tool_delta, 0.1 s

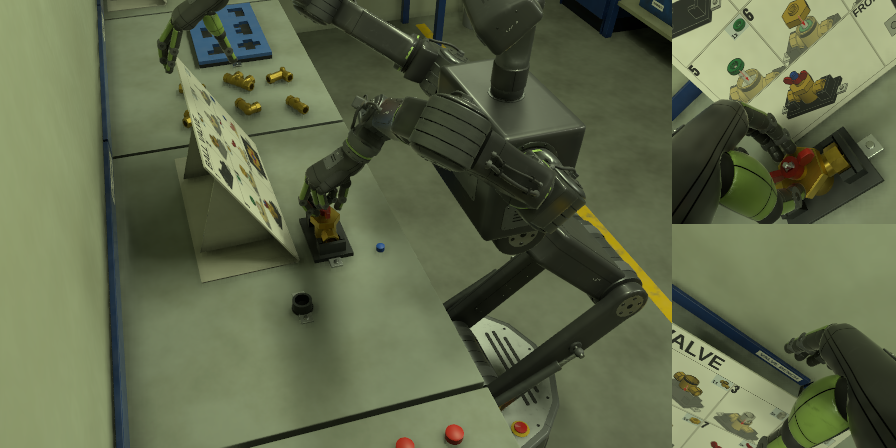R -256 595 1140, 0 100 0, -96 0 -28, 96, tips 15 -12 123, 21 106 124, 4 106 125, -13 107 122, -28 104 102. L -25 842 1017, 1 100 0, 98 -1 22, 29, tips 15 -25 124, 24 -69 125, 7 -69 125, -10 -41 62, -22 -40 56. Base. Camera 928, -1 66 75, 100 1 0

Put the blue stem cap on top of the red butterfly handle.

R500500500500500500500t500500500 L499503480501499503502t500501500i500500500m500500500r500500502l500500502 B500500500
